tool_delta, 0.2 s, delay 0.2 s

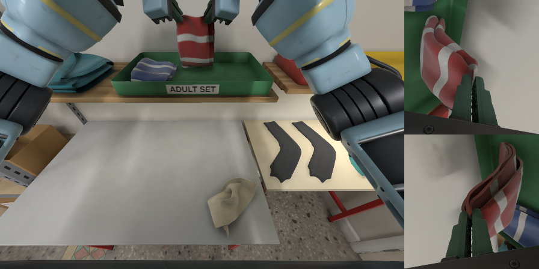R 18 40 513, -35 53 77, 1 83 -56, 4. L -69 39 516, 32 53 78, 0 -83 56, 4. Base. Head 0 46. Camera 1299, 0 72 70, 100 0 0

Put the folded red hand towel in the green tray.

R496541490492500503496 L497460490508500497496 B500500500
